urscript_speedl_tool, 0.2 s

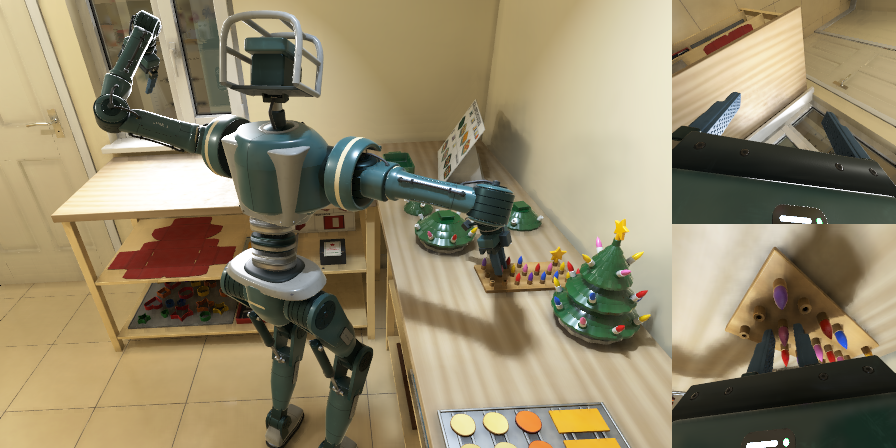R 445 794 1051, 27 94 -21, 61 0 79, 26. L -663 297 1490, -51 77 39, -66 -64 40, 110. Base. Camera 835, -2 51 86, 100 5 0

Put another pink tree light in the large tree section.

speedl(in_tool([0.000, 0.000, 0.000, 0.00, 0.00, 0.00]), a=5) # right
rq_move(236) # right
speedl(in_tool([0.000, 0.000, 0.000, 0.00, 0.00, 0.00]), a=5) # left
rq_move(0) # left
set_base([0.000, 0.000, 0.00])
